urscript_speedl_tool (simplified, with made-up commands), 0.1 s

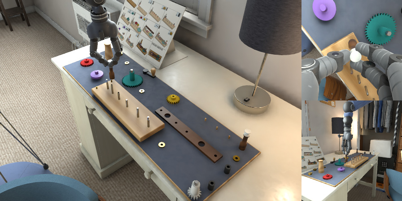R -175 558 874, 5 100 1, 99 -5 9, 1, tips 0 -12 176, 15 15 178, -15 8 177. Base. Camera 701, -1 66 75, 100 1 0

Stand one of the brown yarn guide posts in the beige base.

speedl(in_tool([-0.001, -0.020, 0.027, 0.00, 0.00, 0.00]), a=5)
rq_move(255)
set_thumb([0.000, 0.000, 0.000])
set_index([0.000, 0.000, 0.000])
set_middle([0.000, 0.000, 0.000])
set_base([0.000, 0.000, 0.00])
